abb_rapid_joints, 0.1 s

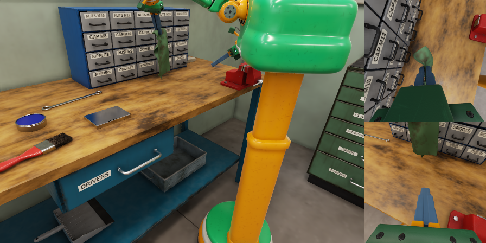R joints 52 2 -90 119 -162 72 48, 260 184 1018, 33 69 -64, 91 -42 1, 0. L joints 1 118 -18 68 141 -74 -56, 340 454 1142, 34 -17 -92, -42 -91 1, 4. Torso joints 898. Camera -830 361 1293, 88 -3 -48, -1 -100 4
T_ROB_R: MoveAbsJ [51.5,1.8,-90.2,119.3,-161.9,71.6,47.7], vmax, fine, tool0;
T_ROB_R: g_MoveTo 0.0;
T_ROB_L: MoveAbsJ [1.3,118.2,-17.9,68.0,140.9,-73.8,-55.7], vmax, fine, tool0;
T_ROB_L: g_MoveTo 3.9;
Set_torso [898.4];

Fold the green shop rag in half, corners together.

T_ROB_R: MoveAbsJ [51.5,1.8,-90.2,119.4,-162.0,71.7,47.8], vmax, fine, tool0;
T_ROB_R: g_MoveTo 0.3;
T_ROB_L: MoveAbsJ [-1.5,117.5,-15.7,64.6,140.6,-74.9,-57.3], vmax, fine, tool0;
T_ROB_L: g_MoveTo 3.1;
